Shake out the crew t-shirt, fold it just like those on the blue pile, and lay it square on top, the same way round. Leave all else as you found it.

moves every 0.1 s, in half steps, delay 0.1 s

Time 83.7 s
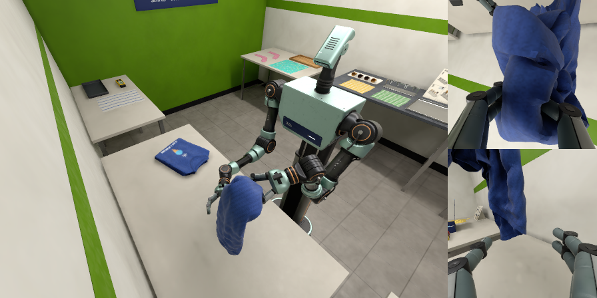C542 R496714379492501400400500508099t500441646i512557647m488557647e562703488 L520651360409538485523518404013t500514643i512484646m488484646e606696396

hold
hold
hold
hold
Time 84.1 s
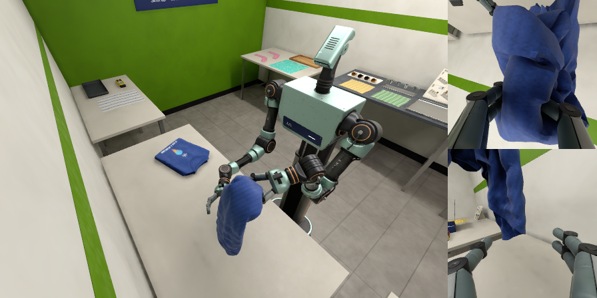C542 R496714379492501400400500508099t500441646i512557647m488557647e562703488 L520651360409538485523518404013t500514643i512484646m488484646e606696396

hold
hold
hold
hold
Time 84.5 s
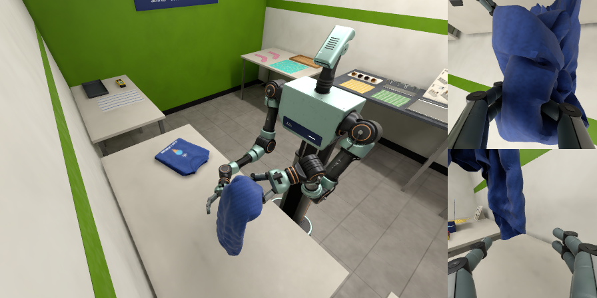C542 R496714379492501400400500508099t500441646i512557647m488557647e562703488 L520651360409538485523518404013t500514643i512484646m488484646e606696396

hold
hold
hold
hold
R503498503499496502500t500501500i500499500m500499500 L504496495500510500500
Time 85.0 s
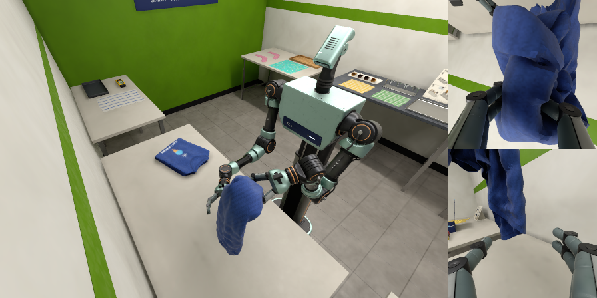C542 R496714379492501400400500508099t500441646i512557647m488557647e562703488 L520651360409538485523518404013t500514643i512484646m488484646e606696396

R505498504499492502500t500506500i500498500m500498500 L507498488500520500500
R506496502500490500500t500503500 L511498478500524500500
R507496501500490500500t500507500i500496500m500496500 L511498478499524502500
R506498502500490500500t500501500i500498500m500498500 L511496481499524502500
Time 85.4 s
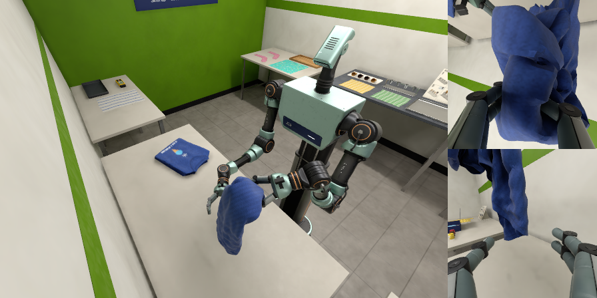C542 R497713380498500400400500502093t500445646i512555647m488555647e559702488 L522651357408538498509518402012t500513642i512484646m488484646e616693379

R506498505500490500500t500505500i500495500m500495500 L510498485500526500500
R505496507500490500500t500515500i500487501m500487501 L507496485500526500500
R505496504500490500500t500501500i500499500m500499500 L507496485499524502500
R505498504500490500500t500505500i500494500m500494500 L508498484499524502500
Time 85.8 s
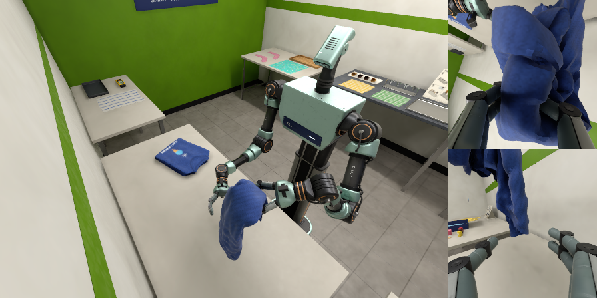C542 R498713380505501400400500495074t500455646i512547647m488547647e556702488 L523651353409539514493518402012t500513642i512484646m488484646e625688367

R505498504500490500500t500494499i500502499m500502499 L510498482500524500500t500478489
R505498504499490502500t500498499i500498499m500498499 L507496482500524500500
R505496504499488502500t500505500i500493500m500493500 L507498482500524500500
R505498504498488499500t500501500i500500499m500500499 L507498485499524502500
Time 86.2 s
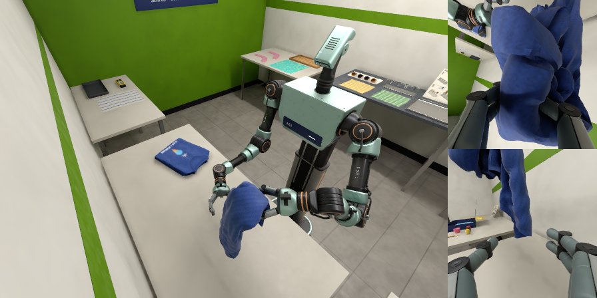C542 R499713380513500401401499487077t500452645i512546647m488546647e553701488 L524651349412539529476518405012t500512642i512484646m488483646e627683360

R505498504498490499500i500499500m500499500 L507498485499524502500t500478489i500523490
R506498505500490500500t500498500i500502500m500502500 L508496484499524502500
R506496505500490500500i500499500m500499500 L508496484500524500500m500522490
R506496505500490500500t500503500i500496500m500496500 L508496484500524500500
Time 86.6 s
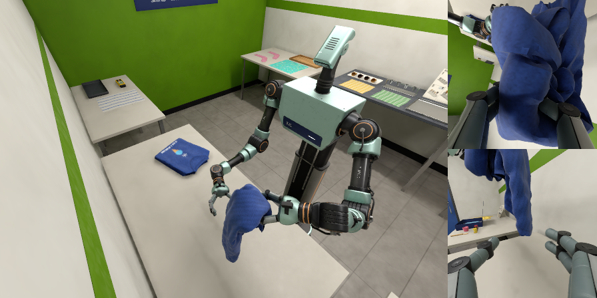C542 R500713381520500402402500480076t500453646i512546646m488546646e550700487 L526651346418538543461518410011t500512642i512483647m488483646e625678356

R505498504500490500500i500497500m500497500 L506496484500524500500
R505498504500490500500t500508500i500495500m500495500 L506498484500524500500i500524489
R505498504500490500500t500501500i500500501m500500501 L506498487497522500500m500523490
Ri500501500m500501500 L505498494497516500500
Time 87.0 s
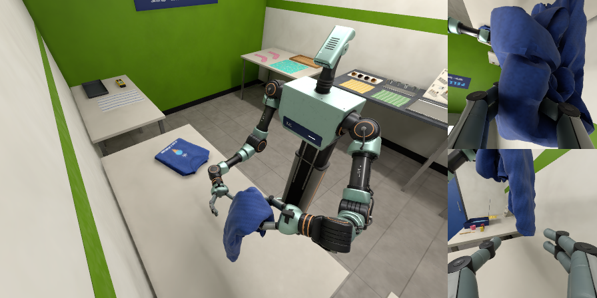C542 R501713381527500404404500473066t500458646i512541647m488541647e547699486 L527651342426538556447518417011t500511642i512483647m488483646e620673353

hold
hold
L502496504500500500500
hold
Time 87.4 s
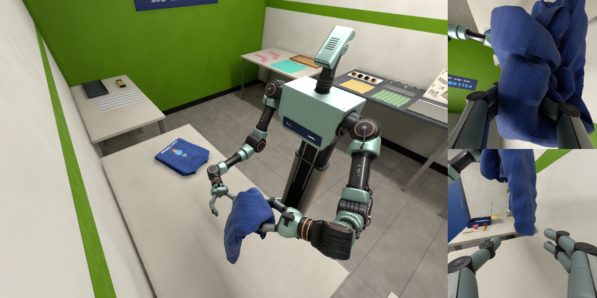C542 R501713381528500404404500472070t500456646i512543647m488543647e546699486 L527651342428539558444518419011t500511642i512483647m488483647e619672353

hold
L499498504
hold
L501496506
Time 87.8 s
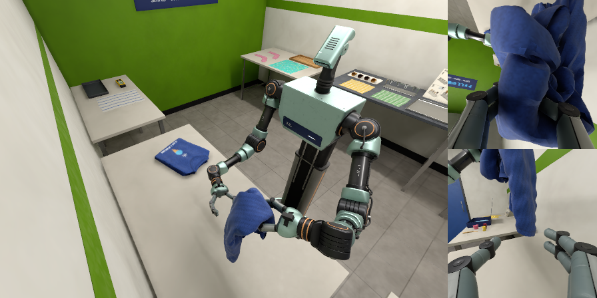C542 R501713381528500404404500472070t500456646i512543647m488543647e546699486 L527651342428539558444518419011t500511642i512483647m488483647e618672353

hold
hold
hold
hold
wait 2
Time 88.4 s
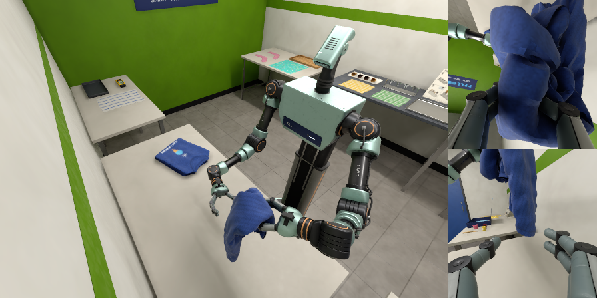C542 R501713381528500404404500472070t500456646i512543647m488543647e546699486 L527651342428539558444518419011t500511642i512483647m488483647e618672353

hold
hold
hold
hold
